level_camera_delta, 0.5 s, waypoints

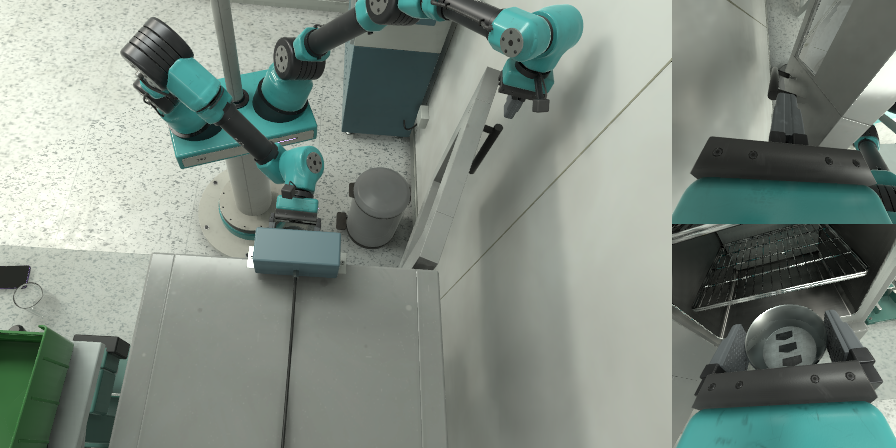R -19 1022 432, -9 24 -97, -100 0 9, 89. L 444 809 673, -5 98 -18, -98 -1 22, 0. Camera 1363, 7 90 43, 100 -8 0

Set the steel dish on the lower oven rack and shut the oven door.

R520494395500493500490 L498509502502503503500
